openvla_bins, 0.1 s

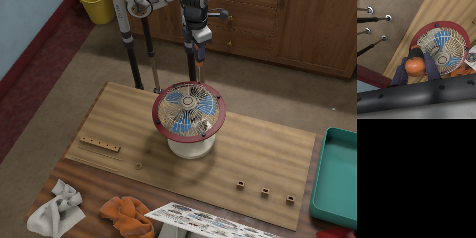R 65 -222 1257, 8 56 82, 43 73 -54, 31. Base. Camera 1297, -8 -56 -83

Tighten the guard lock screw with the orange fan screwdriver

128 128 128 128 128 128 0 128 128 128
